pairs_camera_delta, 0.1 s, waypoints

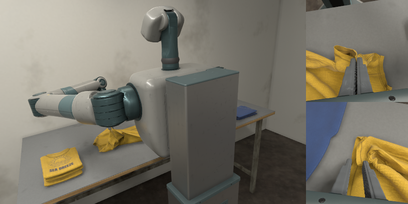R 26 179 1364, 31 94 -12, -87 23 -43, 25. L -243 145 1214, 26 97 0, -87 23 -43, 2. Base. Camera 665, -8 -94 -34

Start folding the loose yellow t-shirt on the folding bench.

R: position x=+0 y=-5 z=-4 rotation rx=+0.0 ry=+0.1 rz=-0.1 grip=+8 | L: position x=+0 y=-1 z=-1 rotation rx=+0.0 ry=-0.1 rz=+0.1 grip=-2 | base forward=+0 left=+0 turn_left=+0.0
